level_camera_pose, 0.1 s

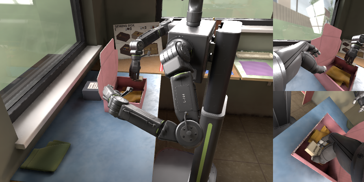R 0 650 1216, 4 97 23, -17 23 -96, 31, tips 13 17 105, 18 61 106, 3 60 105, -11 60 102, -23 57 92. L -106 549 892, 25 50 83, 83 33 -45, 42, tips 13 -12 104, 18 -67 106, 4 -67 105, -11 -67 102, -23 -69 92. Base. Camera 753, -1 52 85, 100 1 0
R500662554504597523483523404031t500500500i500500500m500500500r500500500l500500500 L474637473525550583583533455042t500500500i500500500m500500500r500500500l500500500 B500500500

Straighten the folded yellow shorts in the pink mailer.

R500666552504597524484524404017t501513497i500493499m500495498r500499500 L471636470519538591591528469043
